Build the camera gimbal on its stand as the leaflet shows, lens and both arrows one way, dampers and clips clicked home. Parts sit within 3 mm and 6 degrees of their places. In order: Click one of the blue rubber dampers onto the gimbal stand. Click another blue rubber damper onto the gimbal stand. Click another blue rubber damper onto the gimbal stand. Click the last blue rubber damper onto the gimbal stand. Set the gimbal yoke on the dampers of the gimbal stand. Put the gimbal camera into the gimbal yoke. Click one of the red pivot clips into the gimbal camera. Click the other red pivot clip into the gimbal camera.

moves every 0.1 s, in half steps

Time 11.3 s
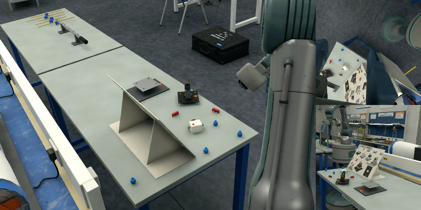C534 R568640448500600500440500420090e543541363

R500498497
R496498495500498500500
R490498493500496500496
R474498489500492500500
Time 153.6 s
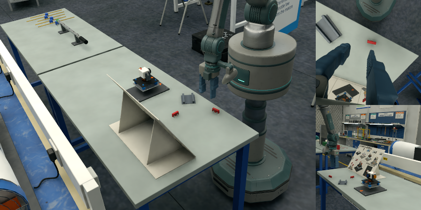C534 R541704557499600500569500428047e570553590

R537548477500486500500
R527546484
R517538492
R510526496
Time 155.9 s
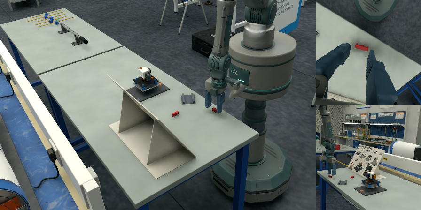C534 R547721554500600500572500431047e565565577

R499518504
R500512503
R501508501
R501504501
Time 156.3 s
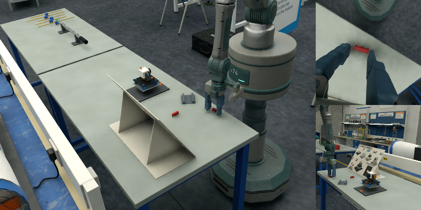C534 R547724554500600500572500431047e563568575

hold
R500498503
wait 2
R500498503500500500495
R500498503500500500491
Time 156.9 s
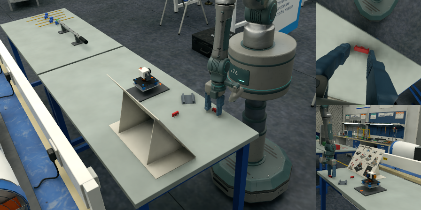C534 R547725554500600500572500431045e563569575

R498498504
R498496504500500500495
hold
hold
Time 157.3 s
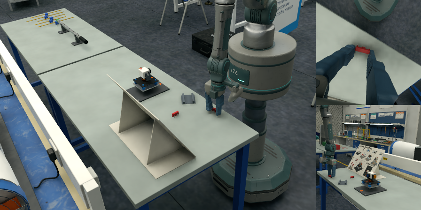C534 R547724555500600500572500431035e563568575

R500498503499500501490
hold
hold
hold
R501492501
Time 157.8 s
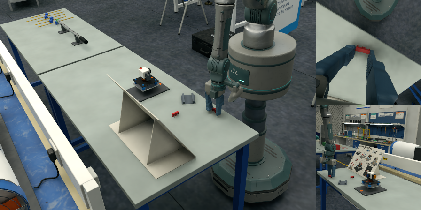C534 R546724555500600499572500431034e563568576

R501482501
R501466501
R501452504
R494436508501498499500
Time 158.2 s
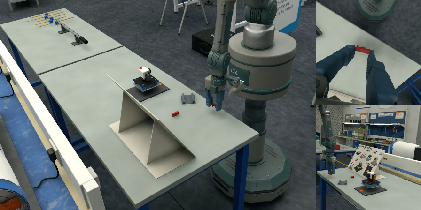C534 R546716555500600499572500431034e566563579

R486426514501494499500
R470432526500484500500
R456444538500472500500
R445454544502468499500
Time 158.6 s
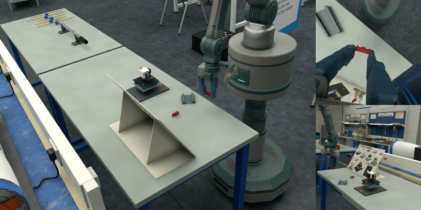C534 R539703561501600499582499443034e568554591

R442460546500468500500
R442464547501466502500
R443464549501466502500
R443464547503468501500
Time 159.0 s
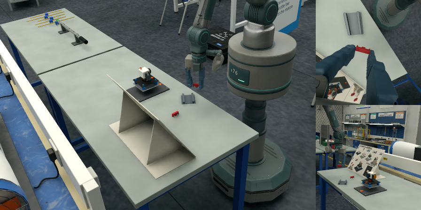C534 R526695571501600499594499465034e566550601

R443464547503468501500
R443464544501466502500
R442466547500466500500
R442468548502468500500
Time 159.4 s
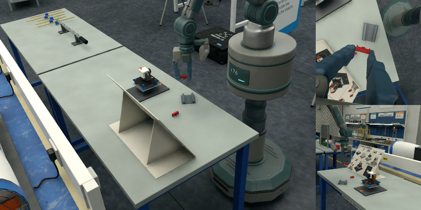C534 R513688581502600499599498490034e564548609

R442470548502468502500
R441474548500466502500
R440478549500466502500
R439484550502468500500
